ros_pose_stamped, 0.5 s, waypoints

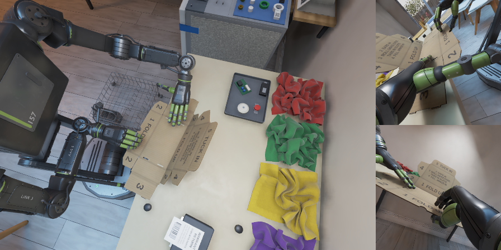R 309 18 815, 69 2 -73, 71 -22 67, 24, tips 15 25 124, 21 64 125, 4 64 125, -13 63 122, -28 65 109. L 457 200 770, -2 -18 -98, 14 97 -18, 96, tips 122 -2 32, 27 -145 95, 4 -155 100, -18 -145 98, -39 -124 84. Base. Camera 565 -213 1615, -6 37 -93, 99 12 -1
right_pose: {position: {x: 0.3088, y: 0.0182, z: 0.8154}, orientation: {x: 0.723, y: 0.583, z: 0.295, w: 0.223}}
right_gripper: {position: 0.0241}
right_thumb: {thumb_x: 0.0153, thumb_y: 0.0251, thumb_z: 0.1243}
right_index: {index_x: 0.0207, index_y: 0.0644, index_z: 0.1251}
right_middle: {middle_x: 0.0042, middle_y: 0.0640, middle_z: 0.1250}
right_ring: {ring_x: -0.0126, ring_y: 0.0630, ring_z: 0.1215}
right_little: {little_x: -0.0278, little_y: 0.0651, little_z: 0.1093}
left_pose: {position: {x: 0.4570, y: 0.1995, z: 0.7703}, orientation: {x: -0.071, y: -0.994, z: 0.089, w: 0.002}}
left_gripper: {position: 0.0960}
left_thumb: {thumb_x: 0.1223, thumb_y: -0.0019, thumb_z: 0.0324}
left_index: {index_x: 0.0271, index_y: -0.1449, index_z: 0.0954}
left_middle: {middle_x: 0.0043, middle_y: -0.1547, middle_z: 0.1001}
left_ring: {ring_x: -0.0177, ring_y: -0.1449, ring_z: 0.0978}
left_little: {little_x: -0.0387, little_y: -0.1240, little_z: 0.0843}
base: {forward: 0.0000, left: 0.0000, turn_left: 0.000}

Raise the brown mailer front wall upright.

right_pose: {position: {x: 0.3145, y: 0.0172, z: 0.8343}, orientation: {x: 0.723, y: 0.583, z: 0.295, w: 0.223}}
right_gripper: {position: 0.0079}
right_thumb: {thumb_x: 0.0154, thumb_y: 0.0235, thumb_z: 0.1240}
right_index: {index_x: 0.0207, index_y: 0.0566, index_z: 0.1252}
right_middle: {middle_x: 0.0043, middle_y: 0.0551, middle_z: 0.1251}
right_ring: {ring_x: -0.0126, ring_y: 0.0532, ring_z: 0.1216}
right_little: {little_x: -0.0280, little_y: 0.0542, little_z: 0.1093}
left_pose: {position: {x: 0.4563, y: 0.2027, z: 0.7654}, orientation: {x: -0.068, y: -0.995, z: 0.074, w: 0.005}}
left_thumb: {thumb_x: 0.1221, thumb_y: -0.0004, thumb_z: 0.0316}
left_index: {index_x: 0.0271, index_y: -0.1433, index_z: 0.0967}
left_middle: {middle_x: 0.0041, middle_y: -0.1426, middle_z: 0.1125}
left_ring: {ring_x: -0.0166, ring_y: -0.1434, ring_z: 0.0978}
left_little: {little_x: -0.0393, little_y: -0.1253, little_z: 0.0828}
